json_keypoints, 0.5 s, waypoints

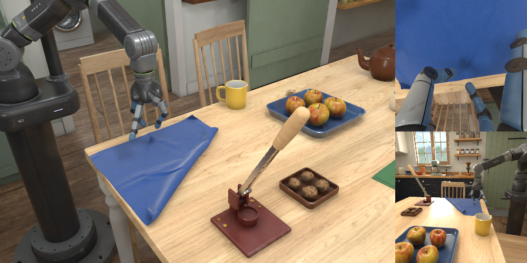R 484 300 59, 0 0 -100, -82 -58 0, 30, tips 0 -23 146, 113 0 131, 0 23 147, -113 0 131. Camera 1381 -106 603, -72 47 -51, 56 82 -4
{"arm": {"points": [484.2, 300.7, 179.2, 504.8, 314.9, 59.2, 463.7, 285.9, 59.2], "thumb": [0.0, -23.4, 146.5], "index": [113.0, 0.0, 130.7], "middle": [0.2, 22.9, 146.8], "ring": [-112.8, 0.0, 130.8]}}

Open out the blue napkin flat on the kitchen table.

{"arm": {"points": [497.3, 290.0, 142.7, 518.2, 303.9, 22.6, 476.6, 275.7, 22.7], "thumb": [0.0, -23.2, 146.4], "index": [115.5, 0.0, 128.2], "middle": [0.2, 23.3, 146.1], "ring": [-114.9, 0.0, 128.8]}}
